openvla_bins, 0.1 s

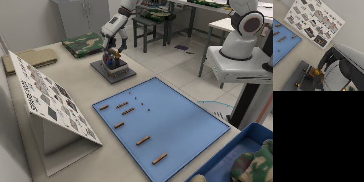R -108 -198 940, 2 79 61, -81 38 -45, 11, tips 24 43 155, 25 87 157, 9 64 99, -14 59 88, -31 58 79. Base. Camera 551, -2 -79 -61

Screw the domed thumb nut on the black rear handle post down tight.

128 128 128 128 128 128 26 124 129 128 131 127 128 128 128 128 128 128 128 128 128 128 128 128 128
